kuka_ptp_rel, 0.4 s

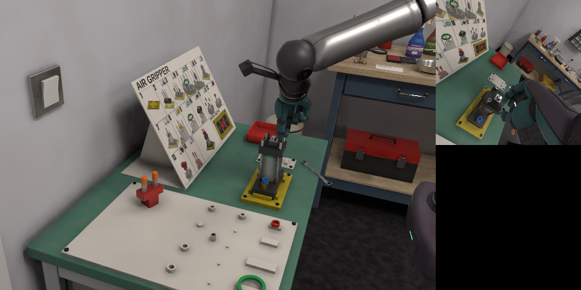R joints 31 21 55 102 -51 85 125, 472 -17 172, 1 1 -100, 4 -100 -1, 15, tips 15 32 124, 24 62 125, 6 61 125, -10 40 66, -22 39 59. Torso joints 634. Base. Camera 344 881 588, 27 -85 -46, -94 -33 6

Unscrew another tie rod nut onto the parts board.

PTP_REL {A1 -9.01, A2 6.58, A3 -13.55, A4 -10.48, A5 13.87, A6 9.24, A7 22.73}
GRIP(14.8)
